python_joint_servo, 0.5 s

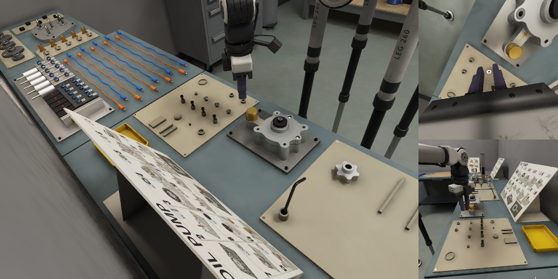R joints 67 101 -88 135 -81 84 -82, 577 8 79, 0 0 -100, 50 87 0, 21. Torso joints 572. Base. Camera 923 521 527, -28 -65 -71, -85 51 -13
arm.servo_j([1.170, 1.755, -1.530, 2.361, -1.411, 1.469, -1.434])
arm.gripper.move(0.021)
torso.move(0.572)
base.move(0.000, 0.000, 0.000)

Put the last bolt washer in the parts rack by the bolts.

arm.servo_j([0.906, 1.791, -1.523, 2.402, -1.385, 1.440, -1.131])
